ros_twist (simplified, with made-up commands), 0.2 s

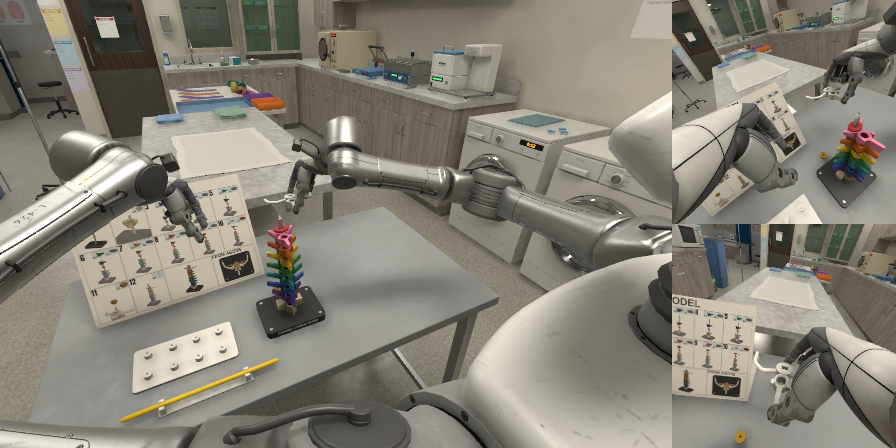R 755 56 1009, 8 41 -91, 98 -19 0, 43, tips 12 9 134, 16 90 136, 7 47 74, -11 44 66. L 647 284 1046, -8 -36 -93, -97 23 -1, 20, tips 14 -25 134, 16 -76 135, 7 -46 80, -11 -43 71. Base. Camera 20 287 1394, 77 -37 -51, -43 -90 0

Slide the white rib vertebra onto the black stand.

right_twist: {linear: {x: -0.097, y: 0.046, z: 0.205}, angular: {x: -0.01, y: 0.04, z: 0.13}}
right_gripper: {position: 0.029}
right_thumb: {thumb_x: 0.000, thumb_y: 0.000, thumb_z: 0.000}
right_index: {index_x: 0.000, index_y: 0.000, index_z: 0.000}
right_middle: {middle_x: 0.000, middle_y: 0.000, middle_z: 0.000}
right_ring: {ring_x: 0.000, ring_y: 0.000, ring_z: 0.000}
left_twist: {linear: {x: 0.004, y: 0.039, z: 0.001}, angular: {x: 0.06, y: 0.01, z: -0.06}}
left_gripper: {position: 0.019}
left_thumb: {thumb_x: 0.000, thumb_y: 0.000, thumb_z: 0.000}
left_index: {index_x: 0.000, index_y: 0.000, index_z: 0.000}
left_middle: {middle_x: 0.000, middle_y: 0.000, middle_z: 0.000}
left_ring: {ring_x: 0.000, ring_y: 0.000, ring_z: 0.000}
cmd_vel: {linear: {x: 0.000, y: 0.000}, angular: {z: 0.00}}
